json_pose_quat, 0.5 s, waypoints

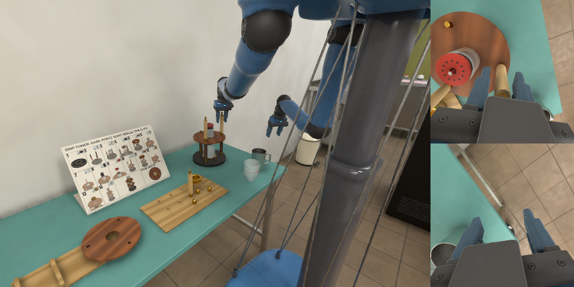R 447 -386 166, 25 -8 -97, -30 -95 0, 65. L 648 -135 251, 17 -8 -98, -39 -92 0, 37. Base. Camera -312 683 662, 71 -57 -41, -62 -78 1
{"right": {"position": [0.447, -0.386, 0.166], "rotation": [0.022, 0.980, -0.150, 0.130], "gripper": 0.065}, "left": {"position": [0.648, -0.135, 0.251], "rotation": [0.021, 0.976, -0.195, 0.093], "gripper": 0.037}, "base": [0.000, 0.000, 0.000]}

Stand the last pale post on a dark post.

{"left": {"position": [0.627, -0.122, 0.327], "rotation": [0.022, 0.976, -0.189, 0.102]}}
